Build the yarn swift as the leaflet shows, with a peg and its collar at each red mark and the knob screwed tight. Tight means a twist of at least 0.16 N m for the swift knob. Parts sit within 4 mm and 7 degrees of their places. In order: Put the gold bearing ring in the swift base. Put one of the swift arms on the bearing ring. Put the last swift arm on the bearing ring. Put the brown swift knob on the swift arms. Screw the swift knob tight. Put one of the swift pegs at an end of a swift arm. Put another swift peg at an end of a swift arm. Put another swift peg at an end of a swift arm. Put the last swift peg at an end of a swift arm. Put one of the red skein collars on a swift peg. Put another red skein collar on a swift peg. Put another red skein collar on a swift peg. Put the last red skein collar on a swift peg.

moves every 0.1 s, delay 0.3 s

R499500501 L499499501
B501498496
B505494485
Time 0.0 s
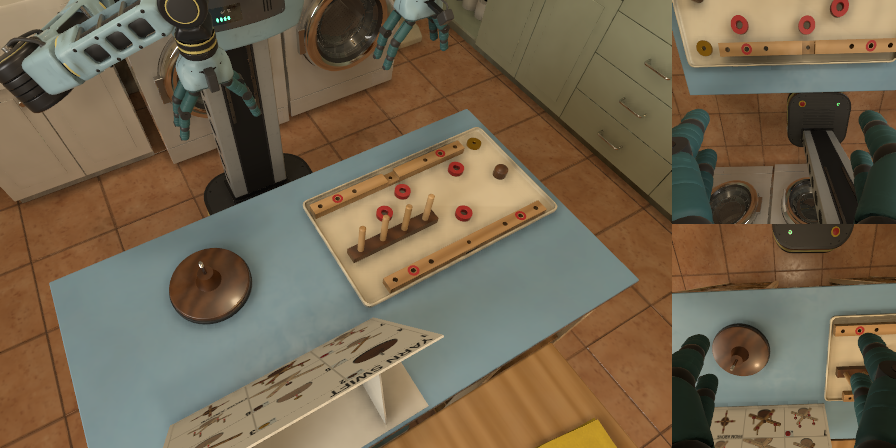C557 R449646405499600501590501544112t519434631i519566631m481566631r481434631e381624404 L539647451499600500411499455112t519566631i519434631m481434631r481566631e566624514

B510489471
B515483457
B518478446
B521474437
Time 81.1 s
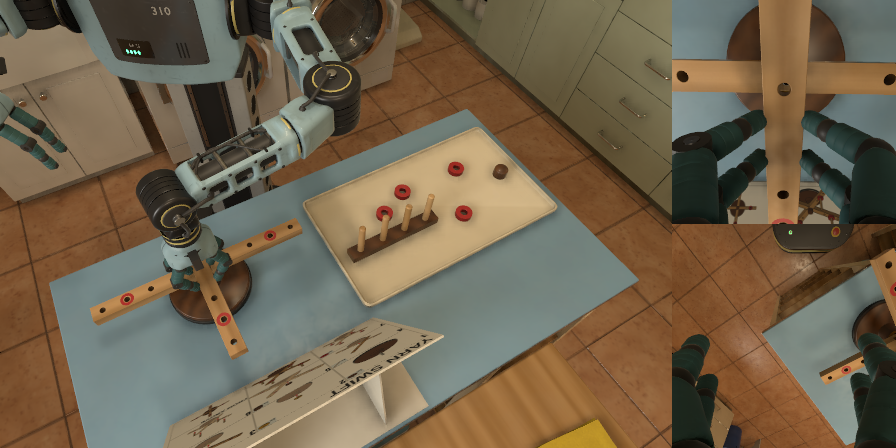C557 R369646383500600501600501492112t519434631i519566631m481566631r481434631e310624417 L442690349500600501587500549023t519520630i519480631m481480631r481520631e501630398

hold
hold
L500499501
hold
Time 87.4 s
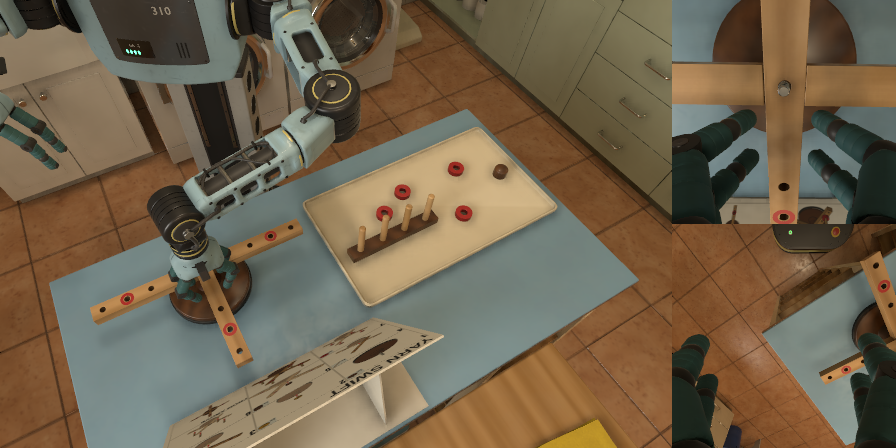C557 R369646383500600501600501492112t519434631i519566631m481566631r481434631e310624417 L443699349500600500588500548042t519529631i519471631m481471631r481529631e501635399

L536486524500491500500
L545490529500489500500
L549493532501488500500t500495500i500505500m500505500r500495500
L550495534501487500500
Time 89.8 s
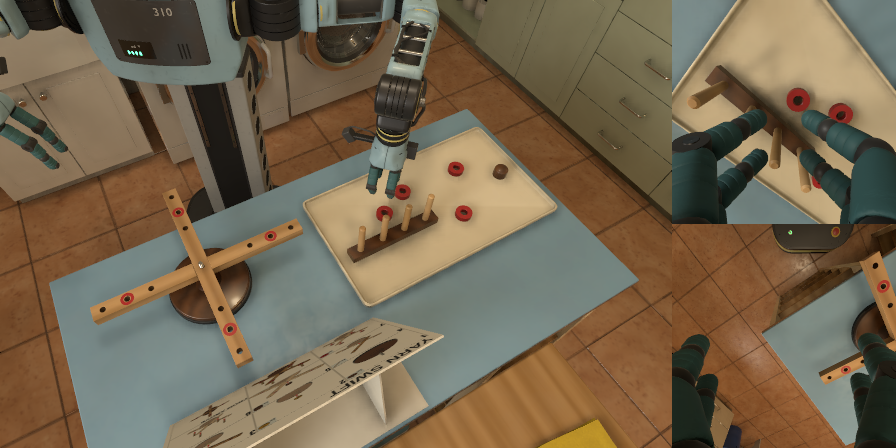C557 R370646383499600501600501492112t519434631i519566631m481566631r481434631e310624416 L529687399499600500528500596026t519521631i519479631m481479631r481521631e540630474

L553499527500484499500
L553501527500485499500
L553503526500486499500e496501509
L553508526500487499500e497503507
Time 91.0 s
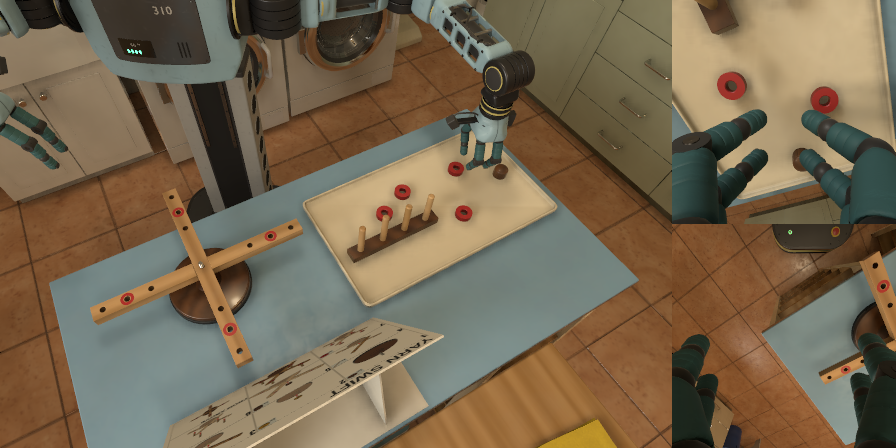C557 R370646383500600501600501492112t519434631i519566631m481566631r481434631e310624416 L580694423498600500484500599026t519521631i519479631m481479631r481521631e537632486

L540520521501492498500
L528521514
L517522508500497498500
L507519504
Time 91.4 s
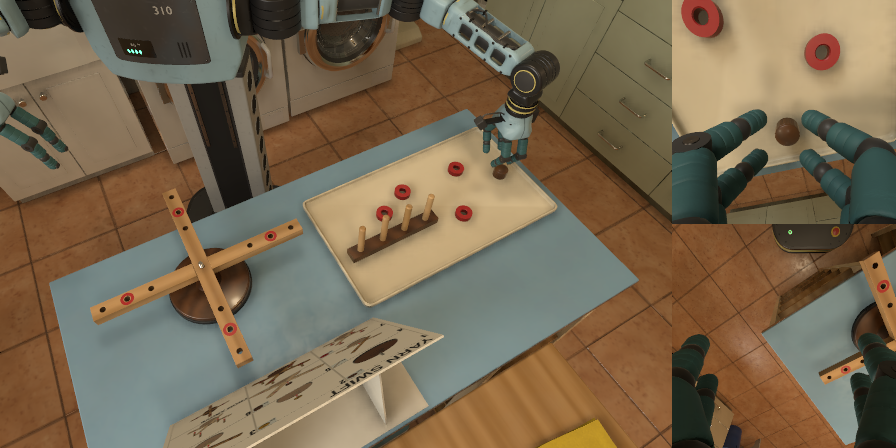C557 R370646383500600501600501492112t519434631i519566631m481566631r481434631e310624416 L596701431498600500474499597026t519521631i519479631m481479631r481521631e539632481

L502514502
L500508501
hold
hold
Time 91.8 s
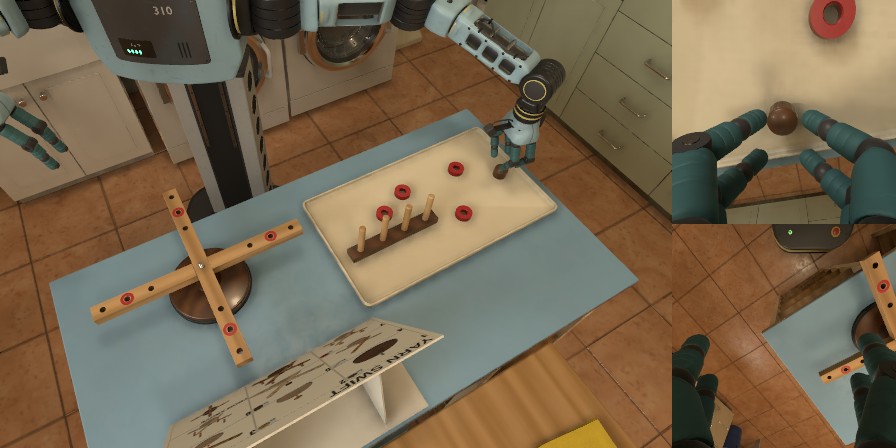C557 R370646383499600501600501492112t519434631i519566631m481566631r481434631e310624416 L602708434499600501471499596026t519521631i519479631m481479631r481521631e540634475

hold
hold
hold
hold
L498499500
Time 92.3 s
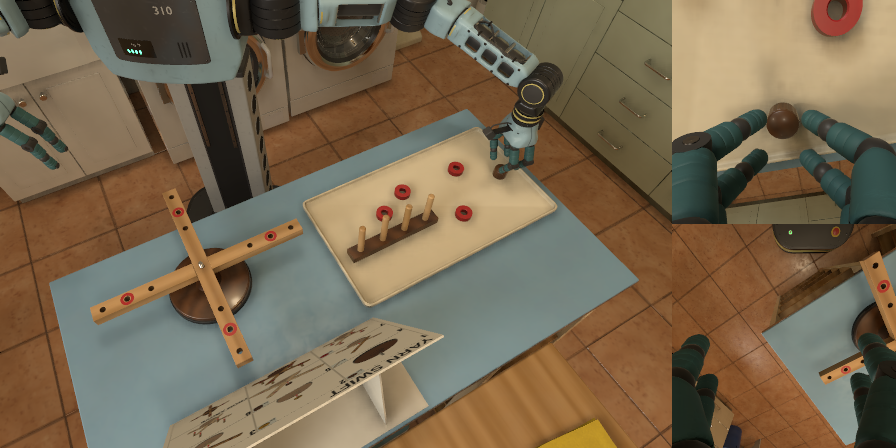C557 R370646383499600501600501492112t519434631i519566631m481566631r481434631e310624416 L602710434500600501471499596026t519521631i519479631m481479631r481521631e540634475

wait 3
L499501502
L499504502
L499509501
L499513500
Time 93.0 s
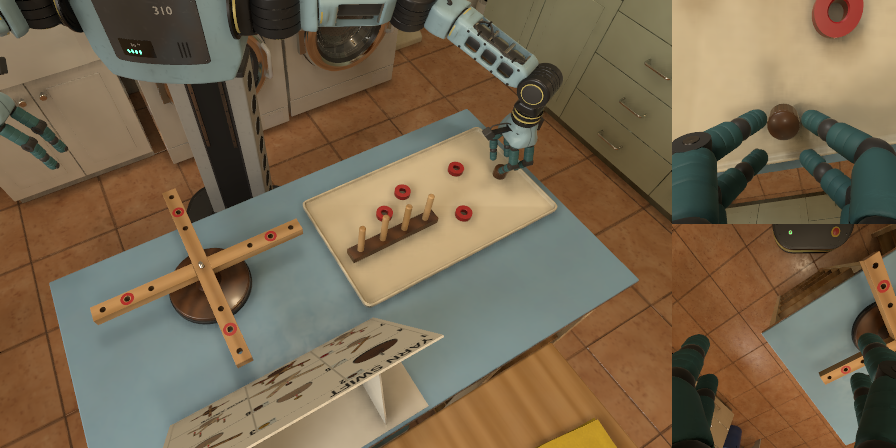C557 R370646383499600501600501492112t519434631i519566631m481566631r481434631e310624416 L602710434500600501471499596026t519521631i519479631m481479631r481521631e540634475

L499516500
L499516500
L500514501
L500510501
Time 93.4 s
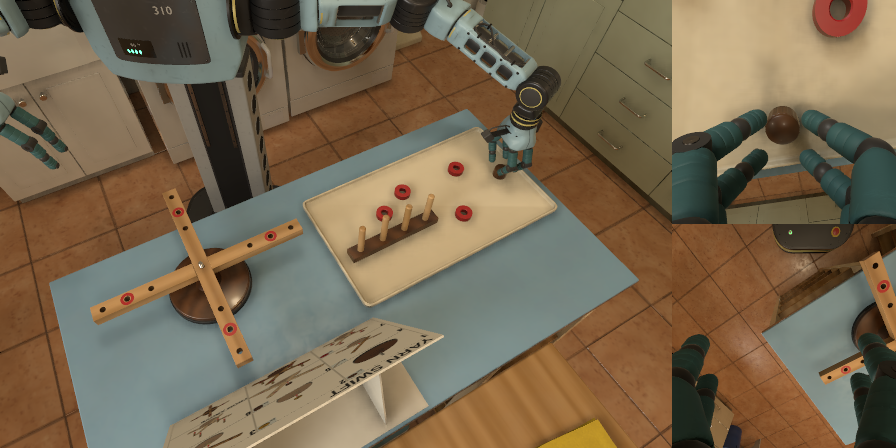C557 R370646383499600501600501492112t519434631i519566631m481566631r481434631e310624416 L602713434500600501471499596026t519521631i519479631m481479631r481521631e540635473

hold
hold
hold
hold
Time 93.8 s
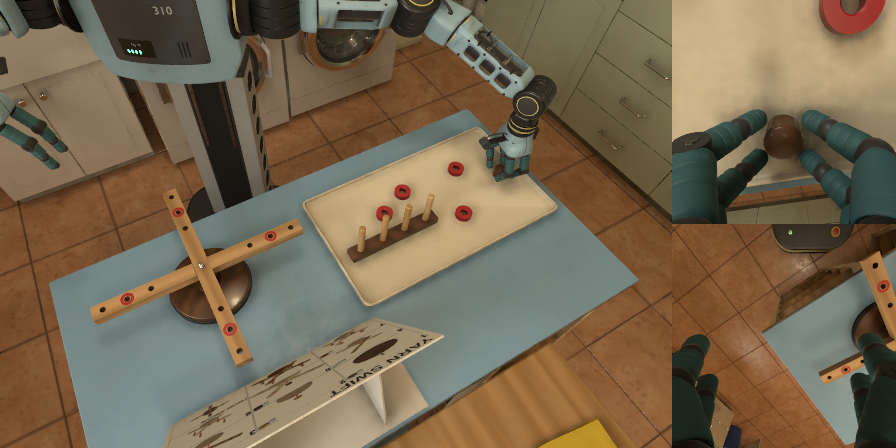C557 R370646383499600501600501492112t519434631i519566631m481566631r481434631e310624416 L602718434500600501471499596026t519521631i519479631m481479631r481521631e541636471

Lt500495500i500505500m500505500r500495500
hold
Lt500495500i500506500r500495500
Lt500495500i500506500m500505500r500495500
Lt500495500i500505500m500505500r500495500
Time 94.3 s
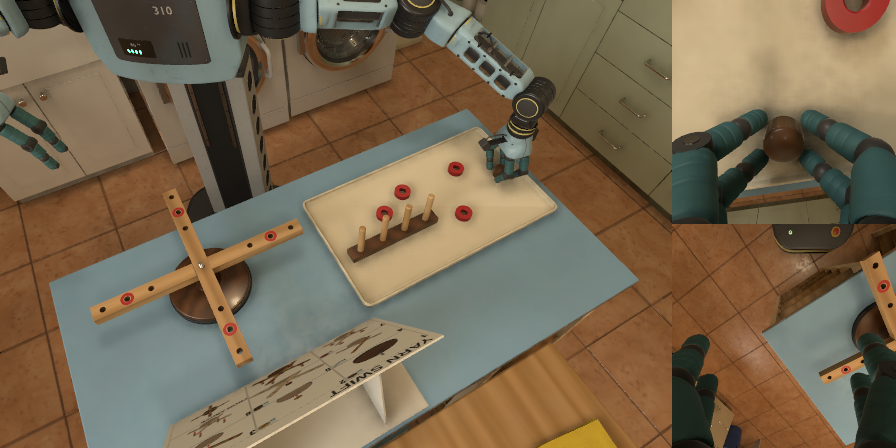C557 R370646383499600501600501492112t519434631i519566631m481566631r481434631e310624416 L602718434500600501471499596022t519519631i519481631m481480631r481520631e541636471

Lt500495500i500506500r500495500
Lt500495500i500506500m500505500r500495500
Lt500494500i500501500m500499500r500499500
Lt500494500m500499500
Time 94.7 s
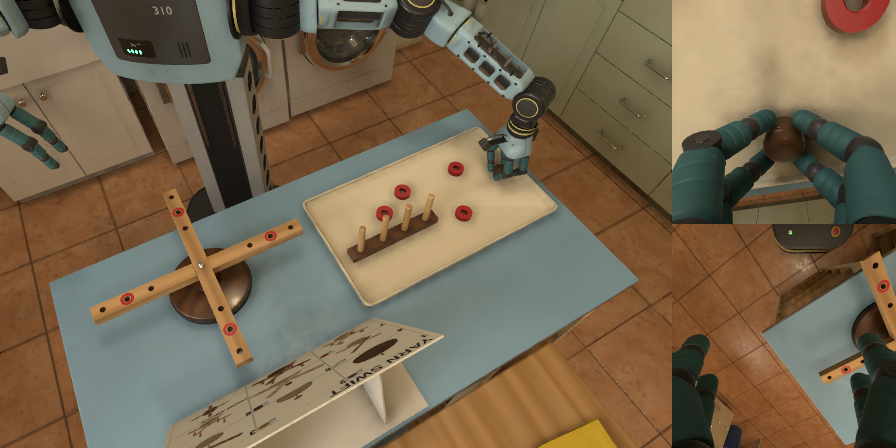C557 R370646383499600501600501492112t519434631i519566631m481566631r481434631e310624416 L602718434500600501471499596010t519513631i519487631m481486631r481514631e541636471

Lt500493499
Lt500495497i500510496m500509497r500492497
Lt500492495i500518493m500517494r500485494
Lt500489493i500523489m500523490r500479490
